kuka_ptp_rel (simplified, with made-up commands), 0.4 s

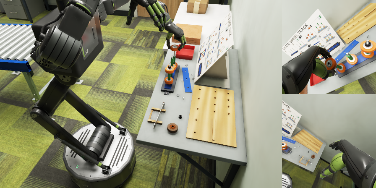R joints 126 36 -70 102 -87 109 -114, 405 -134 1282, 0 0 -100, 100 0 0, 96, tips 15 -12 123, 21 106 124, 4 106 125, -13 107 122, -28 104 102. L joints 101 72 -102 124 60 -65 60, 459 283 965, 0 0 -100, -100 0 0, 42, tips 15 -17 124, 24 -73 125, 7 -74 125, -10 -42 57, -21 -42 52. Torso joints 400. Base. Camera 595 -816 1599, -22 71 -67, 96 27 -3

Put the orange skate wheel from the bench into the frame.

L: PTP_REL {A1 -0.41, A2 0.16, A3 -0.14, A4 0.21, A5 -0.55, A6 0.26, A7 0.27}
L: GRIP(26.8)
